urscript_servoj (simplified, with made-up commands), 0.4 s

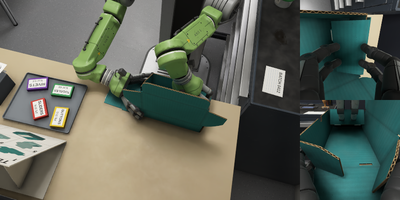R joints 11 4 43 26 110 -111 15, 535 -38 24, 8 96 -26, 100 -7 5, 126, tips 18 -85 140, 18 83 141, -18 81 143, -18 -82 142. L joints -21 6 54 45 30 -145 -22, 539 135 70, 2 46 -89, 4 89 46, 39, tips 19 28 146, 18 -28 146, -18 -26 146, -18 27 145. Torso joints 705. Base. Camera 965 71 841, -45 -11 -88, -27 96 2
right: servoj([0.1850, 0.0694, 0.7545, 0.4473, 1.9135, -1.9306, 0.2602])
right: rq_move(0)
right: set_thumb([0.018, -0.085, 0.140])
right: set_index([0.018, 0.083, 0.141])
right: set_middle([-0.018, 0.081, 0.143])
right: set_ring([-0.018, -0.082, 0.142])
left: servoj([-0.3733, 0.1042, 0.9440, 0.7799, 0.5241, -2.5394, -0.3857])
left: rq_move(176)
left: set_thumb([0.019, 0.028, 0.146])
left: set_index([0.018, -0.028, 0.146])
left: set_middle([-0.018, -0.026, 0.146])
left: set_ring([-0.018, 0.027, 0.145])
set_torso([0.705])
set_base([0.000, 0.000, 0.0000])

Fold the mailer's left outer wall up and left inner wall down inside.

right: servoj([0.1843, 0.0763, 0.7465, 0.4446, 1.9137, -1.9304, 0.2496])
right: set_index([0.018, 0.085, 0.140])
right: set_middle([-0.018, 0.084, 0.140])
right: set_ring([-0.018, -0.085, 0.140])
left: servoj([-0.3086, 0.0624, 0.9551, 0.8280, 0.5727, -2.4867, -0.4594])
left: set_thumb([0.019, 0.028, 0.147])
left: set_index([0.018, -0.027, 0.146])
left: set_middle([-0.018, -0.025, 0.146])
left: set_ring([-0.018, 0.028, 0.146])
set_base([0.000, 0.000, -0.0001])
